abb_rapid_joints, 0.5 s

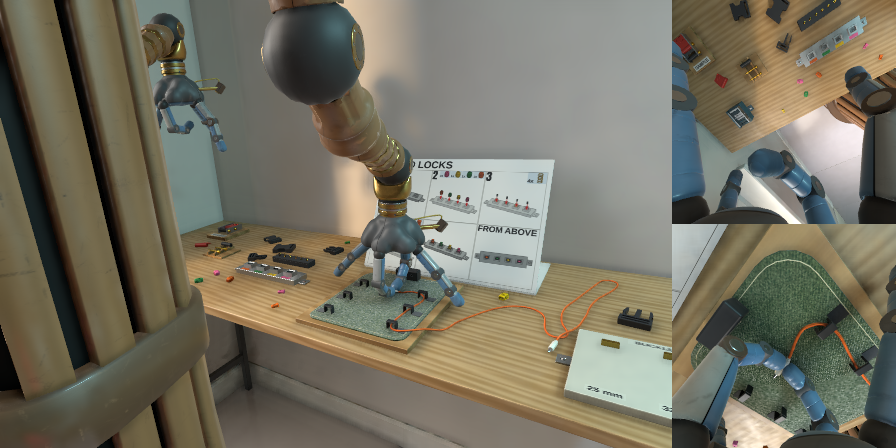R joints 6 0 -8 71 2 -70 -165, 500 -217 15, 1 4 -100, -97 25 0, 2, tips 0 -10 164, 146 0 157, 0 11 164, -146 0 158. L joints 8 9 4 106 -1 -115 78, 577 341 344, 0 0 -100, 0 -100 0, 195, tips 0 110 179, 144 0 159, 0 -110 179, 26 0 114. Torso joints 726. Base. Camera -325 -431 419, 89 36 -27, 36 -93 -8
T_ROB_R: MoveAbsJ [6.5,-0.3,-8.1,70.7,2.4,-69.5,-164.6], vmax, fine, tool0;
T_ROB_R: g_MoveTo 2.1;
T_ROB_R: Set_thumb [0.0,-10.3,163.8];
T_ROB_R: Set_index [145.9,-0.2,157.4];
T_ROB_R: Set_middle [-0.2,11.3,163.9];
T_ROB_R: Set_ring [-145.7,0.0,157.6];
T_ROB_L: MoveAbsJ [8.1,9.3,3.8,106.1,-0.6,-115.3,77.9], vmax, fine, tool0;
T_ROB_L: g_MoveTo 195.4;
T_ROB_L: Set_thumb [0.0,110.0,178.8];
T_ROB_L: Set_index [144.4,0.0,159.1];
T_ROB_L: Set_middle [0.0,-109.9,178.8];
T_ROB_L: Set_ring [26.0,0.0,113.9];
Set_torso [725.6];
Set_base [0.0,0.0,0.0];

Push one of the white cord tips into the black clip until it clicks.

T_ROB_R: MoveAbsJ [6.5,-0.2,-8.2,70.5,2.4,-69.5,-164.6], vmax, fine, tool0;
T_ROB_R: g_MoveTo 0.0;
T_ROB_R: Set_thumb [0.0,-7.8,161.4];
T_ROB_R: Set_index [134.3,-0.2,167.2];
T_ROB_R: Set_middle [-0.2,7.1,160.5];
T_ROB_R: Set_ring [-134.1,0.0,166.6];
T_ROB_L: Set_thumb [0.0,109.8,178.8];
T_ROB_L: Set_index [146.4,0.0,157.6];
T_ROB_L: Set_ring [26.1,0.0,113.6];
Set_base [0.0,0.1,0.0];
